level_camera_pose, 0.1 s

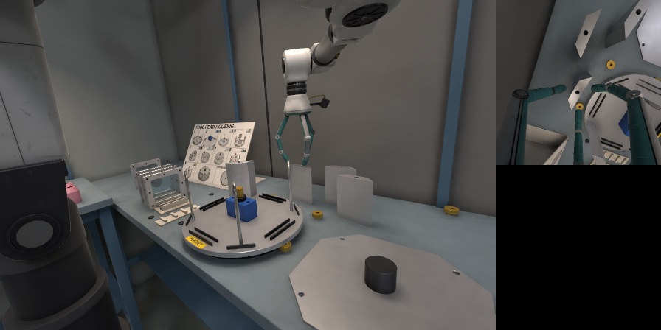R 151 181 720, 0 100 0, -78 0 -63, 60, tips 0 -36 200, 32 18 199, -31 18 200. Base. Camera 328, -3 25 97, 99 10 0
R538545430500600500422500437060t500500500i500500500m500500500 B500500500

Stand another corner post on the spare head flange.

R538550430500600500422500437059
